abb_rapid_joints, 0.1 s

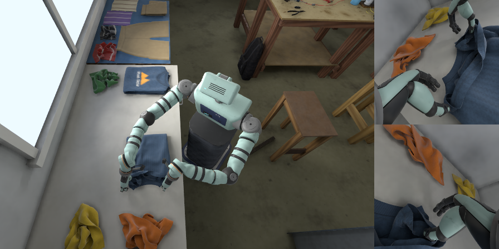R joints 90 35 -46 48 83 -86 35, 745 -168 837, -14 -11 -98, 95 28 -16, 41, tips 13 13 105, 18 66 105, 3 66 105. L joints 85 28 -48 82 90 -113 110, 607 -3 837, -28 -22 -94, -94 -13 31, 41, tips 13 -13 105, 18 -66 105, 3 -66 105. Torso joints 131. Base. Camera 820 209 1932, -46 -26 -85, -58 81 6
T_ROB_R: MoveAbsJ [90.0,34.6,-46.5,48.1,83.4,-85.7,34.8], vmax, fine, tool0;
T_ROB_R: g_MoveTo 40.7;
T_ROB_R: Set_thumb [12.8,13.1,104.6];
T_ROB_R: Set_index [17.8,66.3,105.5];
T_ROB_R: Set_middle [3.1,66.5,105.3];
T_ROB_L: MoveAbsJ [85.2,27.8,-48.1,81.6,90.2,-112.7,110.4], vmax, fine, tool0;
T_ROB_L: g_MoveTo 40.6;
T_ROB_L: Set_thumb [12.8,-13.1,104.8];
T_ROB_L: Set_index [18.0,-66.3,105.3];
T_ROB_L: Set_middle [3.4,-66.2,105.5];
Set_torso [130.5];
Set_base [0.0,0.0,0.0];

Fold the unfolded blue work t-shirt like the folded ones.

T_ROB_R: MoveAbsJ [88.7,36.4,-45.5,52.7,81.8,-82.6,36.1], vmax, fine, tool0;
T_ROB_R: g_MoveTo 49.7;
T_ROB_R: Set_thumb [12.9,8.5,104.5];
T_ROB_R: Set_index [17.8,70.2,105.4];
T_ROB_R: Set_middle [3.2,70.1,105.2];
T_ROB_L: MoveAbsJ [86.7,28.3,-49.9,83.6,87.6,-114.7,112.5], vmax, fine, tool0;
T_ROB_L: g_MoveTo 50.3;
T_ROB_L: Set_thumb [12.8,-8.3,104.6];
T_ROB_L: Set_index [18.0,-70.3,105.3];
T_ROB_L: Set_middle [3.4,-70.3,105.3];
